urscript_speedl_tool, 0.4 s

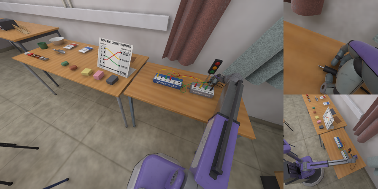R 643 611 684, -35 91 20, 43 -3 90, 7, tips 17 29 104, 18 67 105, 6 36 87, -8 32 78, -18 32 70. Base. Head 23 49. Camera 610, 0 75 66, 100 0 0

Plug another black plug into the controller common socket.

speedl(in_tool([-0.002, 0.000, 0.004, 0.00, 0.00, 0.00]), a=5)
rq_move(246)
set_thumb([0.001, 0.009, -0.001])
set_index([0.001, -0.009, -0.002])
set_middle([0.000, 0.000, 0.000])
set_ring([0.000, 0.000, 0.000])
set_little([0.000, 0.000, 0.000])
set_base([0.000, 0.000, 0.000])
set_head([0.00, 0.00])
